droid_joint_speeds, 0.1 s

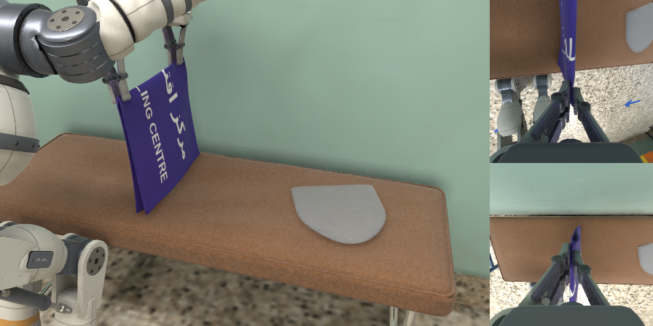R joints 147 36 69 89 -71 -81 49, 508 -176 299, 4 4 -100, -1 -100 -4, 4. L joints 134 -8 94 102 103 74 -71, 245 -169 299, -13 -26 -96, 0 -97 26, 4. Torso joints 269. Camera -561 -698 664, 82 26 -50, 30 -95 -1

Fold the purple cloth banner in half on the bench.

[-0.24, -0.31, -0.14, 0.25, -0.40, 0.57, 0.59, 0.98, -0.22, 0.52, -0.38, 0.75, -0.44, -0.28, 0.21, 0.98, 0.008]
